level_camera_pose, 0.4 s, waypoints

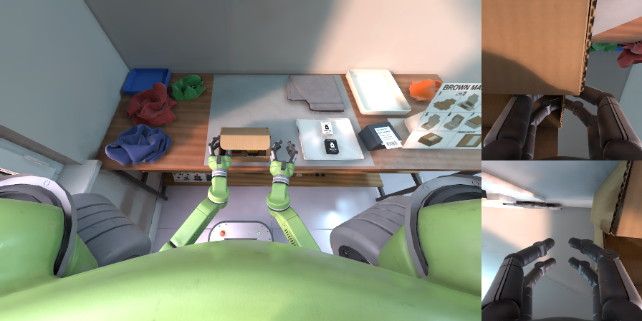R 186 612 367, 21 5 98, -98 8 20, 21, tips 18 -18 147, 18 18 146, -18 18 147, -18 -18 146. L -86 619 403, -1 2 100, -100 2 -1, 0, tips 18 8 143, 18 -4 142, -18 -5 143, -18 7 143. Base. Head 0 64. Camera 726, 0 90 44, 100 0 0
R547653342521505598402508520021t500500500i500500500m500500500r500500500 L478655351499502600400502499000t500500500i500500500m500500500r500500500 B500500500 E500500

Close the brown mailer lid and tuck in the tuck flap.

R551646353510518598403525506023t500499500i500501500r500498500 L479655351499502600400502499000t500478486i500528482m500532476r500466475
